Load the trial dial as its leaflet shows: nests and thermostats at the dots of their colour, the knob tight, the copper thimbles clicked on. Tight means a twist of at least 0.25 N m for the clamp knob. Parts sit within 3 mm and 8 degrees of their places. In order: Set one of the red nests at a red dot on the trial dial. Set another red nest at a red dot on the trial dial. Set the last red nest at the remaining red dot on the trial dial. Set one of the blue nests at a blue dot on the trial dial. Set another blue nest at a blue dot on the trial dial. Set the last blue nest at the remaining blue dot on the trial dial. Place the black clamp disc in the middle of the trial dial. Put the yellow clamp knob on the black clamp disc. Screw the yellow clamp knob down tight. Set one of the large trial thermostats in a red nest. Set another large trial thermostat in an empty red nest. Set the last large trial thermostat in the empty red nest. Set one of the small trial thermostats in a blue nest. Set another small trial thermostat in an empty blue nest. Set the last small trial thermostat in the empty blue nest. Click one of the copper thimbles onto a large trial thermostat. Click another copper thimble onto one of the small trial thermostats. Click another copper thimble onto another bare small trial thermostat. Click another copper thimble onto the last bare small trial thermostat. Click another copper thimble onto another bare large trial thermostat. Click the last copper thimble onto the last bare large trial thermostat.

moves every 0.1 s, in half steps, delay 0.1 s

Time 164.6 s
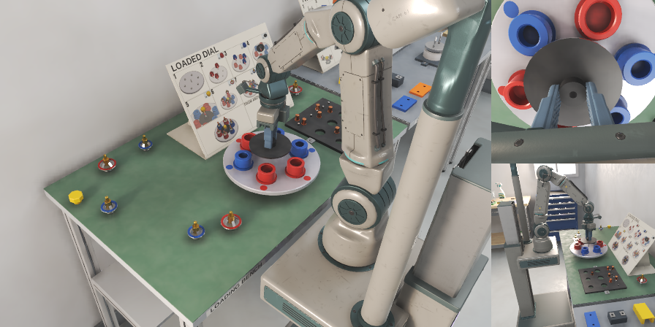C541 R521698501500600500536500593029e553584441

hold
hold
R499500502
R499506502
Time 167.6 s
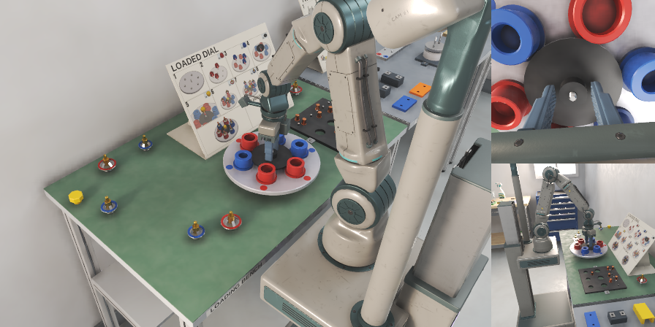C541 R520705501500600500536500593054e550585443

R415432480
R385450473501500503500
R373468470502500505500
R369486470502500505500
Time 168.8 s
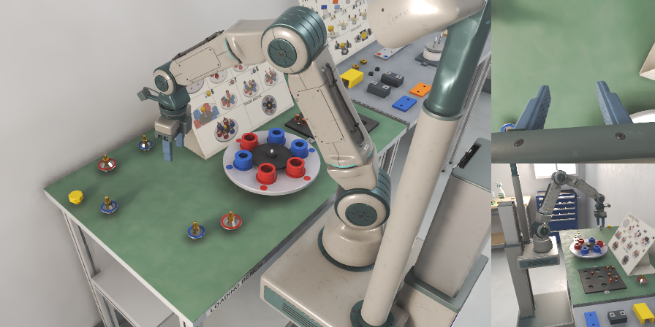C541 R448695484490599504536500593054e518597441

R367526469503500508500
R369528470503500508500
R369530470503500508500
R368532472503500508500
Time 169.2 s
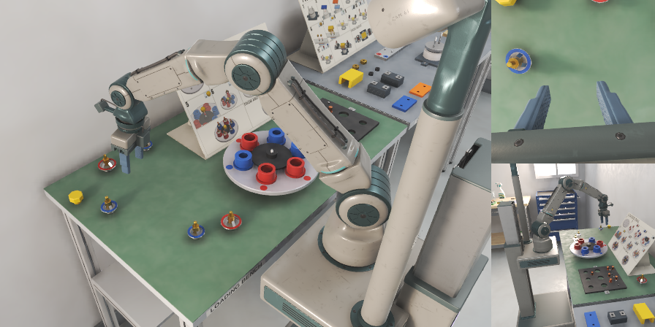C541 R420700478486599505536500593054e501611440

R371532471503500508500
R381534473
R397534476502500505500
R424530484
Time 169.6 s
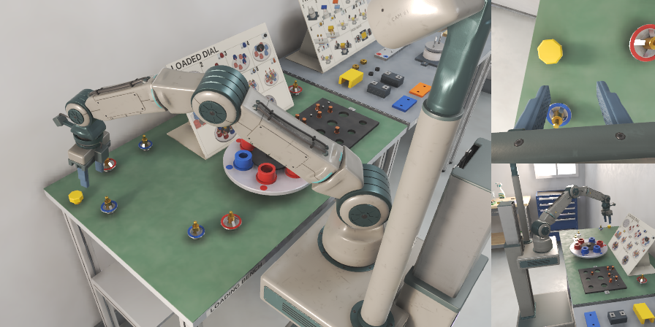C541 R395707472483598507536500593054e485631440

R451522492
R477512498
hold
hold
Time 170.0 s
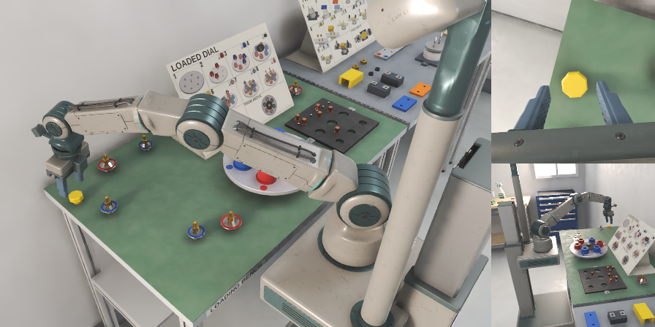C541 R386711470481598507536500593054e481640441

hold
hold
R504526502498498495500
R505548502495498487500
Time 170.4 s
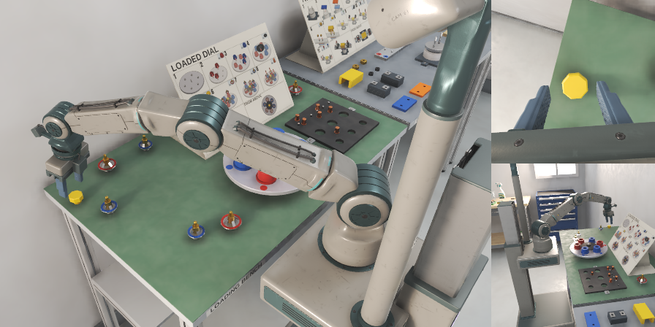C541 R386711470481598507536500593054e480641441

R505556504
R501540503498500495490
R502518501500500500500
R500508500
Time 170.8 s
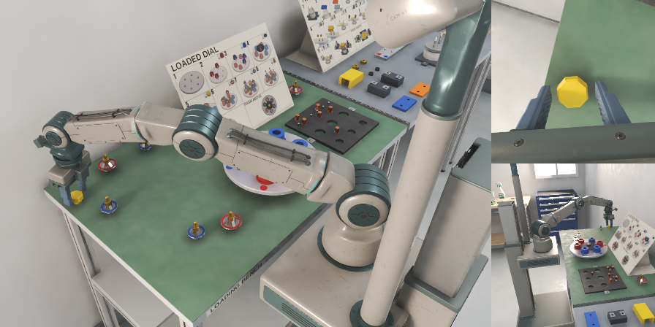C541 R387720470487599505535500594044e478648443

hold
R500498500500500500480
hold
hold
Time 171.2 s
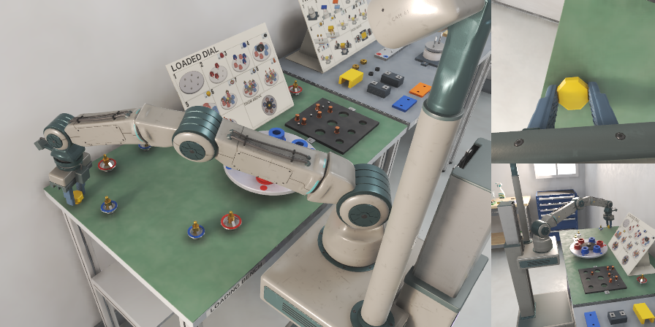C541 R387721471487599505535500594034e478648443

hold
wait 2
R508474501
R520448504
R553426513
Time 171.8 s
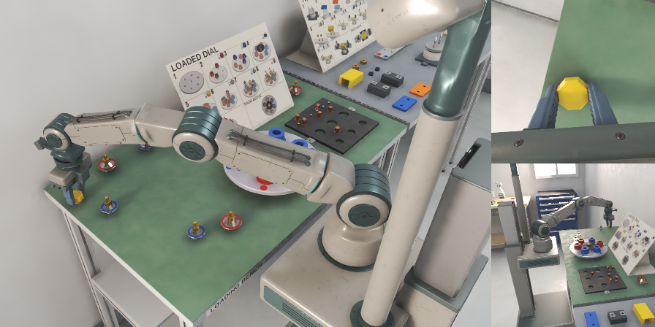C541 R388718471487599505535500594034e479643443

R589428522e563372486
R615436527
R625448529
R629462531
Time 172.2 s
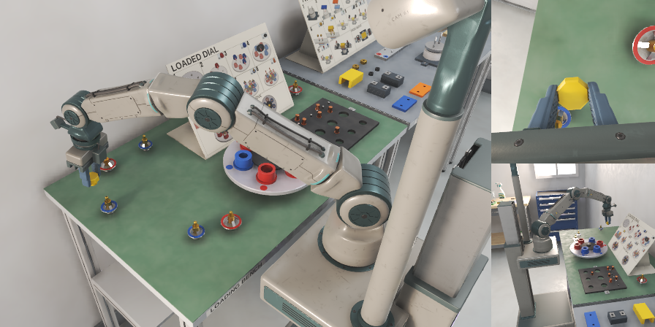C541 R406705475486599505535500594034e494617441

R630468532
R632472532
R632476532
R632480532
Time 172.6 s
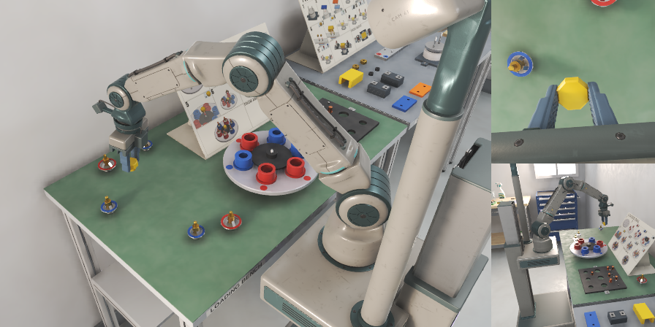C541 R432698481486599505535500594034e513600441

R633482531
R633484531
R632488532498500499500
R632490532
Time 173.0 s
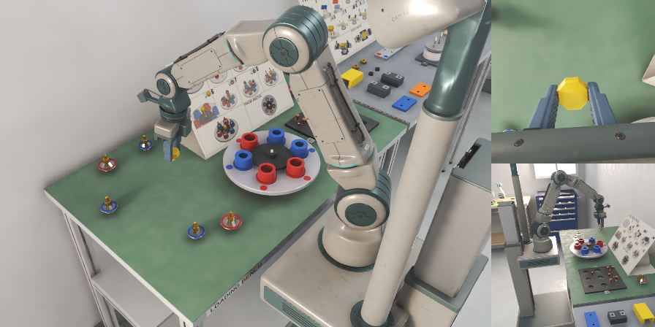C541 R460695487486599505535500594034e532590441

R632492532
R632494532
R632498532
R630502532
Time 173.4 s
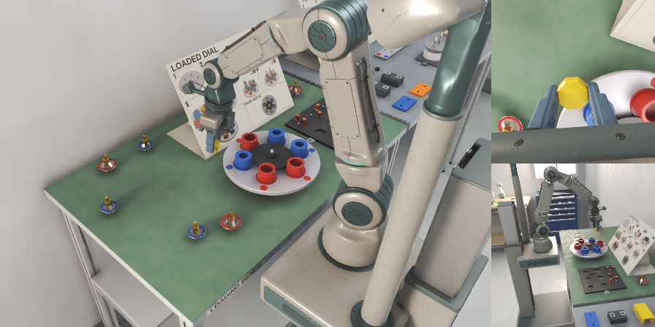C541 R487693494486599505535500594034e548585439

R629506531
R619510529
R605516525
R575522518
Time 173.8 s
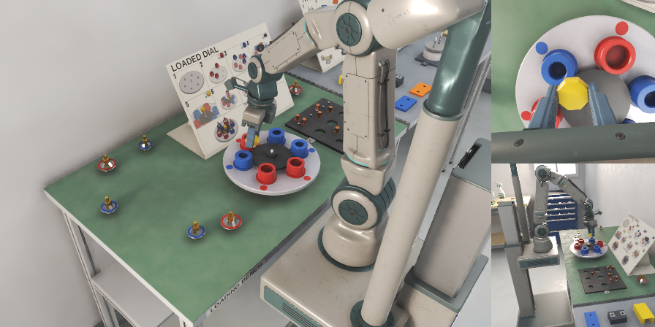C541 R512695500486599505535500594034e558583437

R545522511
R520514504
hold
hold
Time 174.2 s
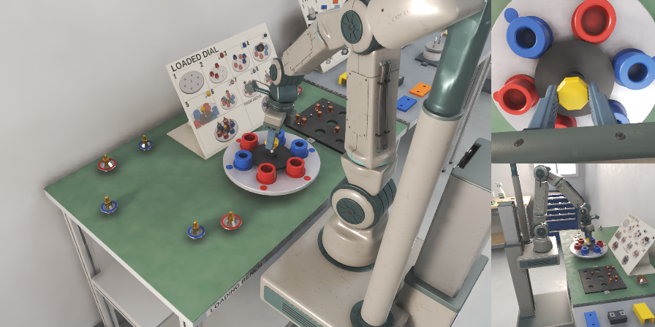C541 R521698502487599505535500594034e558583438

hold
R499502502
R499506502
R497508501
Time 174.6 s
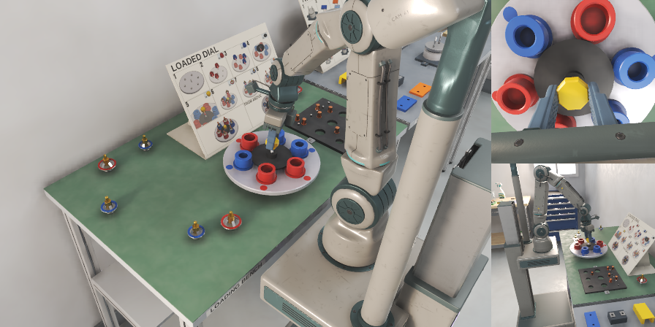C541 R521699502487599505535500594034e558584438

R498510499
R500512500
R500512500
R499510502
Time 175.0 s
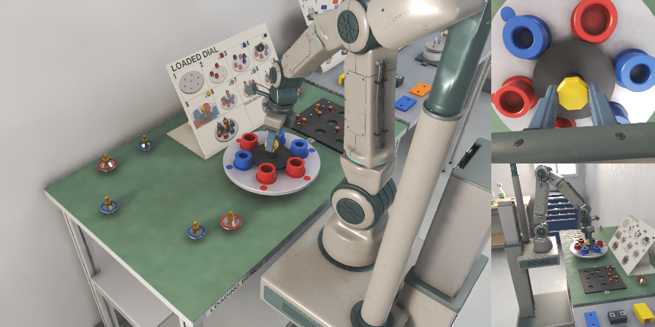C541 R521701502487599505535500594034e556584440

hold
R499506502
R499500502
hold
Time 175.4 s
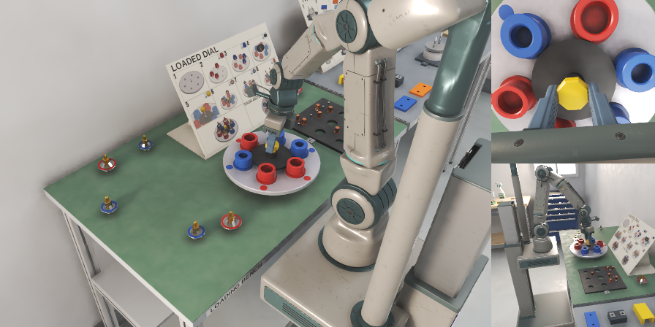C541 R521701502487599505535500594034e556584440

hold
hold
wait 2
R498502504500544500500
R498502504500588500500
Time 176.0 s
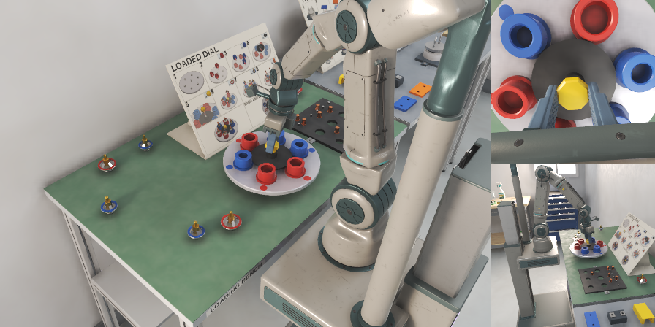C541 R521701502487599505537500593034e556584439

R498502504500610500500
R500502504500612500500
R500502504500586500500
R498502504501544498500
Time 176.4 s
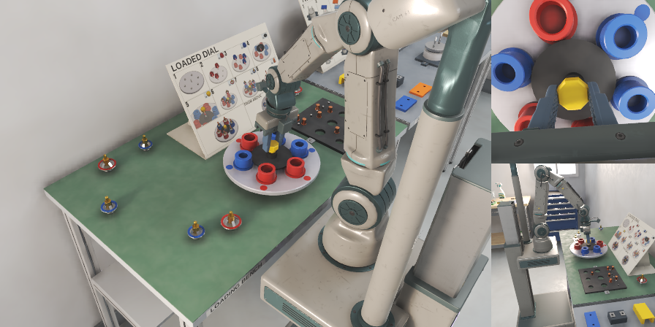C541 R521701502494599512590500543034e556584438

hold
hold
R499500502500500500500
hold
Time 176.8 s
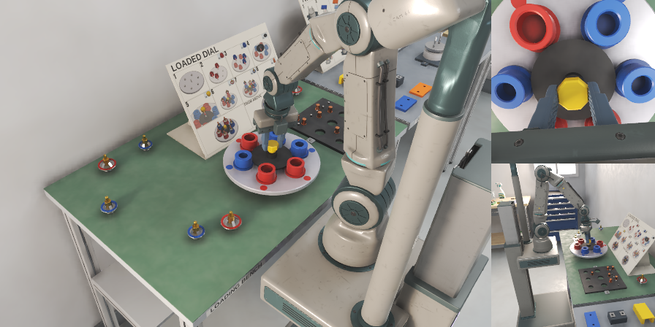C541 R521701502495599513594500533034e556584438

hold
hold
hold
R500500500
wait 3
R500500500500500500512
hold
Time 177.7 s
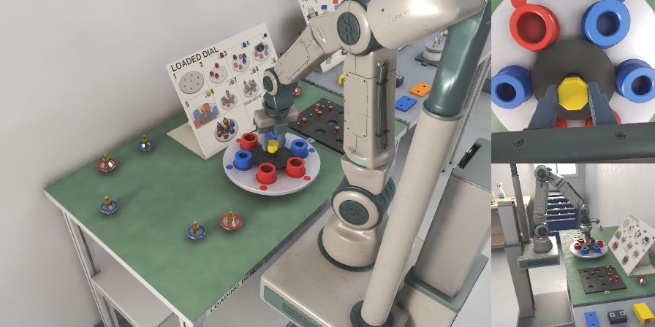C541 R521701502495599513594500533036e556584438

hold
hold
R500500500498488499500
R499502502492448494500
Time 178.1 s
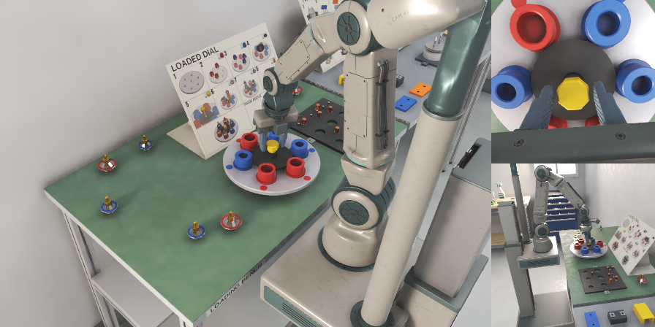C541 R521701502495599512593500536046e556584438

R499502502487410490500
R500502500486392487500
R501500498488390488500
R501500498492388492500
